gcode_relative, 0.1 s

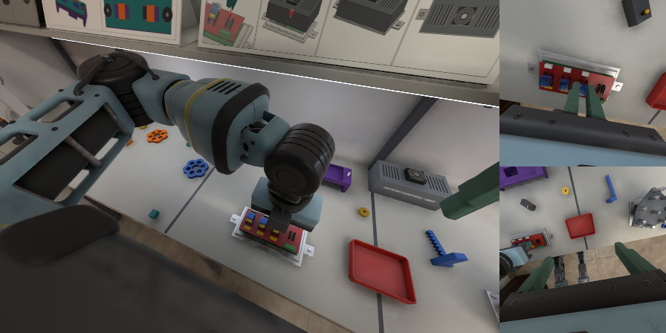R 383 -200 258, 0 0 -100, 0 -100 0, 110. L 376 30 61, 0 0 -100, -1 -100 0, 13. Base. Head 23 49. Camera 218 30 420, 61 26 -75, 39 -92 0

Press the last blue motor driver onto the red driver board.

T2 G91 G1 X0.2 Y-0.1 Z-3.3 A0.0 B0.0 C0.0 S6.8
